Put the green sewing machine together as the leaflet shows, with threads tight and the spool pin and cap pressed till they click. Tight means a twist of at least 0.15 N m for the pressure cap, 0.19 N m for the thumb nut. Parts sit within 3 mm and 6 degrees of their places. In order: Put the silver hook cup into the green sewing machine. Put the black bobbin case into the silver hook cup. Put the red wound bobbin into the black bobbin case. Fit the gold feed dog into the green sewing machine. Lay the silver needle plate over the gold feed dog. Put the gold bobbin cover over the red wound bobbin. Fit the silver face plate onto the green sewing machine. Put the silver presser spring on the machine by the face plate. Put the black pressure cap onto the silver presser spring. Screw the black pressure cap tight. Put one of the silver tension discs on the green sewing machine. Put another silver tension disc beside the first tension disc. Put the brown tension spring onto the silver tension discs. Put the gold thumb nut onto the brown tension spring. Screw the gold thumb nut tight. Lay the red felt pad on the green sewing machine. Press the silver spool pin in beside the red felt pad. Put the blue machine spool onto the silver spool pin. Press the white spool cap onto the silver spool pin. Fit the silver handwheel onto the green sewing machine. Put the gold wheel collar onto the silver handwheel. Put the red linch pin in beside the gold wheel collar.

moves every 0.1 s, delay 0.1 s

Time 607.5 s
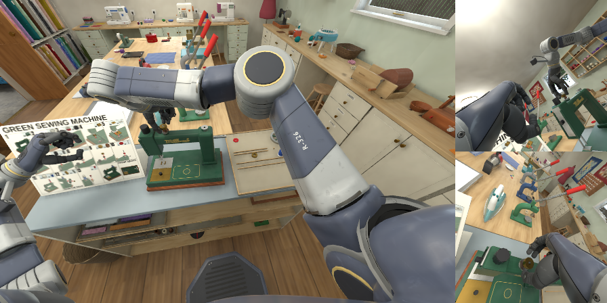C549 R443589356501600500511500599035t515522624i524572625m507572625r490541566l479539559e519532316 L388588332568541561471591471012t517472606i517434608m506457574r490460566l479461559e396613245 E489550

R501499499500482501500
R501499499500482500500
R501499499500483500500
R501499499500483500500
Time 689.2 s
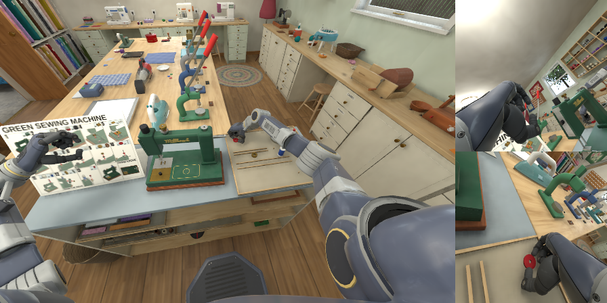C549 R513655402500600500422500563015t517524607i518566608m506543574r490541566l479539559e568591319 L388588332568541561471591471012t517472606i517434608m506457574r490460566l479461559e395612245 E489550

Rt500503499
Rt500503499i501495499m500500497r500500497l500500497
Rm501500497r500500497
Rm501500497l500500498
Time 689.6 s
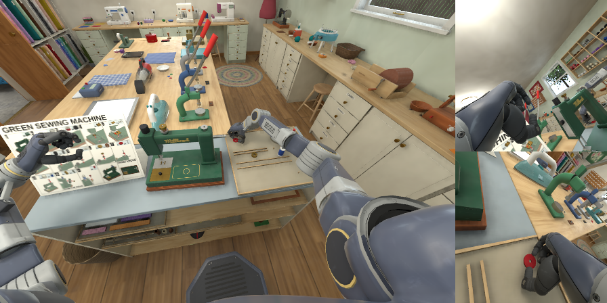C549 R513655402500600500422500563015t517525607i517567608m506543571r490541563l479539557e568591319 L388588332568541561471591471012t517472606i517434608m506457574r490460566l479461559e395612245 E489550

Rm500500497r500500497l500501498
hold
Rm500501498r500501498l500501498
R500499499
R500497499
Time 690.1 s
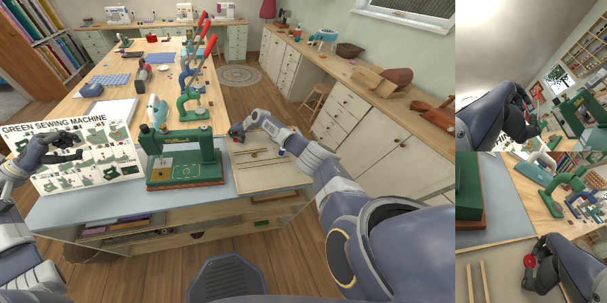C549 R513655402500600500422501563015t517525607i518567608m506544567r490541559l478540554e568591319 L388588332568541561471591471012t517472606i517434608m506457574r490460566l479461559e395612245 E489550

R500494498
R501491498t500504498i501494497m500500499r500501499l500501499
R501489498m500500498r500501498l500501498
R501489499
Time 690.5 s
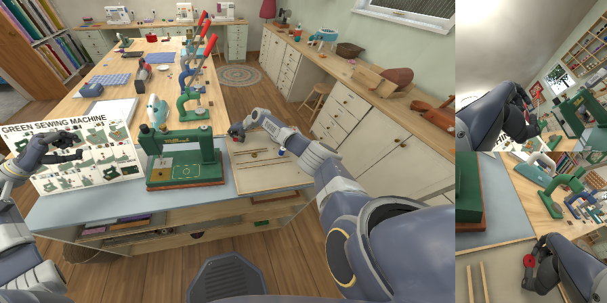C549 R513653402500600500422501563015t517525607i518566608m507544566r490542559l478541553e569591319 L388588332568541561471591471012t517472606i517434608m506457574r490460566l479461559e395612245 E489550

R501492499i501494498m500500498
hold
Rr499501499
hold
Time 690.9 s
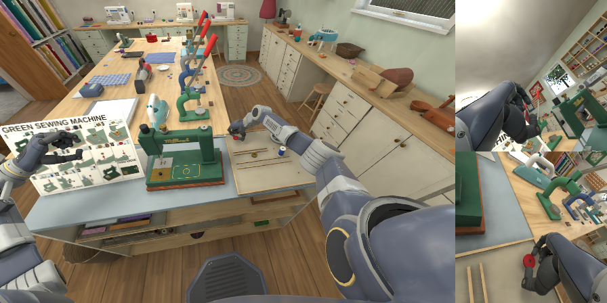C549 R513650402500600500422501563015t517526607i518566608m507544564r490542557l478541552e570590319 L388588332568541561471591471012t517472606i517434608m506457574r490460566l479461559e395612245 E489550

hold
hold
R500499499
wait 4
R501494498
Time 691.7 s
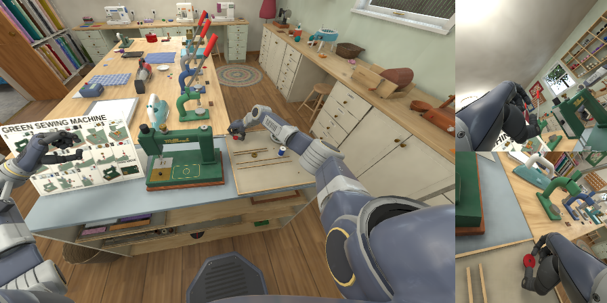C549 R513650402500600500422501563015t517526607i518567608m507544564r489543556l478541551e570590319 L388588332568541561471591471012t517472606i517434608m506457574r490460566l479461559e395612245 E489550

R500489498
R500481498501499500500e504490503
R500474497500498500500e506487503
R499467495500497501500e506485504
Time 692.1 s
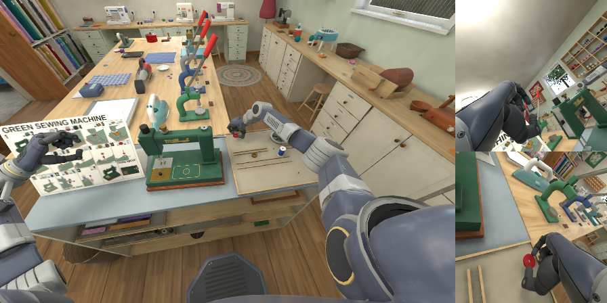C549 R513644402500600500422500562015t517526607i518567608m507544564r489543556l478541551e572588319 L388588332568541561471591471012t517472606i517434608m506457574r490460566l479461559e395613245 E489550

R498461494500497501500
R497457495500497500500
R497456494
R496454493500497500500
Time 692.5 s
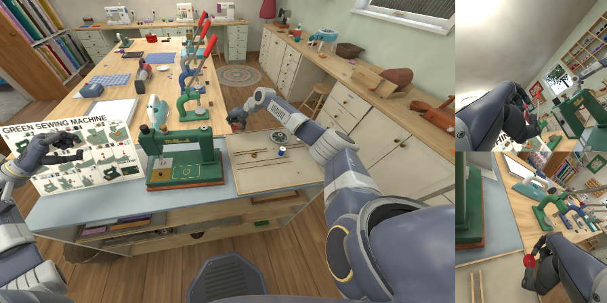C549 R512627400500600500419500559015t517526607i518567608m507544563r489543556l478541551e575581321 L388588332568541561471591471012t517472606i517434608m506457574r490460566l479461559e395613245 E489550

R495454490500496500500e502478505
R491457485499494500500e501478504
R487462480499492500500e499482504
R483465476500491500500e498486503
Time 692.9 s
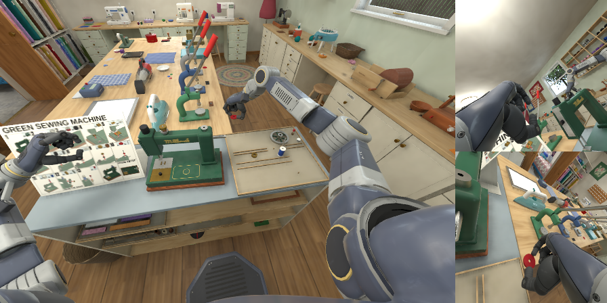C549 R508608395500600500415500553015t517526607i518567608m507544563r489543556l478541551e577572322 L388588332568541561471591471012t517472606i517434608m506457574r490460566l479461559e395612245 E489550

R482467473500490500500e498487502
R482469472499490501500e496487503
R481470472499490501500e495487503
R480472471500489500500
